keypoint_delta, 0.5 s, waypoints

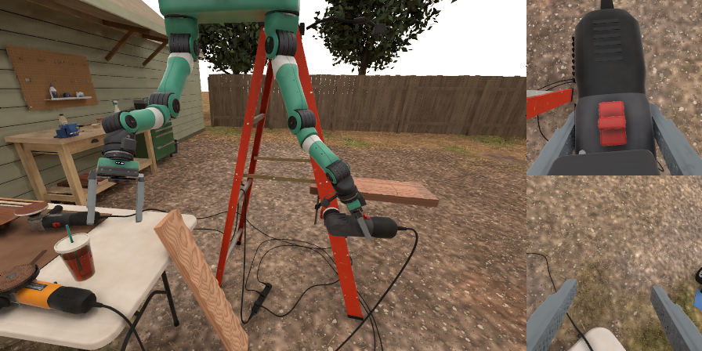R -332 281 428, 17 75 -63, -76 -31 -57, 80. L 363 465 654, 49 87 -4, -7 0 -100, 68. Base. Camera 1369, 0 37 93, 100 -1 0

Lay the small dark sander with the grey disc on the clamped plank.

R502500500500500499500500499 L502497498500499511499499491 B495598596
